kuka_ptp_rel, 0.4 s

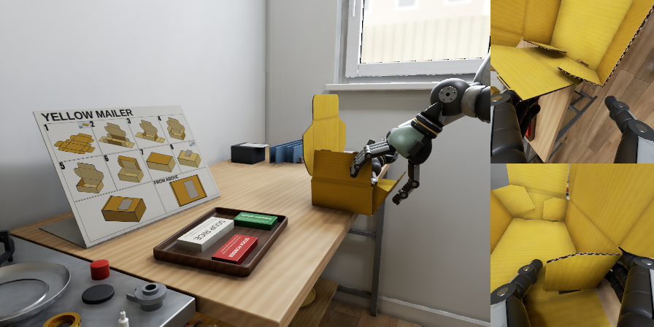R joints 13 23 -26 60 -40 22 77, 567 -90 869, 52 81 -26, 85 -46 27, 90, tips 0 -55 145, 23 53 146, 0 53 147, -23 52 147. L joints -12 12 -12 115 -8 -67 29, 498 180 934, 55 -7 -83, -83 -8 -55, 99, tips 0 59 145, 23 -58 147, 0 -57 147, -23 -57 147. Torso joints 917. Base. Camera 549 1008 1138, 30 -93 -20, -95 -31 -1

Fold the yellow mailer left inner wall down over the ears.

R: GRIP(97.8)
L: PTP_REL {A1 11.39, A2 12.14, A3 -30.52, A4 -1.96, A5 41.68, A6 -0.97, A7 -2.56}
L: GRIP(99.5)
